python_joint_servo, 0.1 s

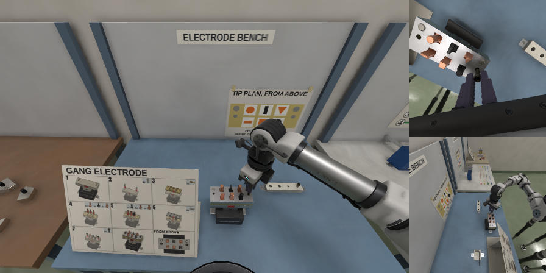R joints 75 96 -77 133 -77 95 0, 580 -45 174, 1 0 -100, 86 -51 1, 12. Torso joints 686. Base. Camera 253 23 630, 75 21 -63, 27 -96 0
arm.servo_j([1.306, 1.683, -1.336, 2.317, -1.336, 1.661, 0.005])
arm.gripper.move(0.012)
torso.move(0.686)
base.move(0.000, 0.000, 0.000)

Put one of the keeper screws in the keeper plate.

arm.servo_j([1.307, 1.678, -1.348, 2.325, -1.353, 1.653, 0.008])
arm.gripper.move(0.000)
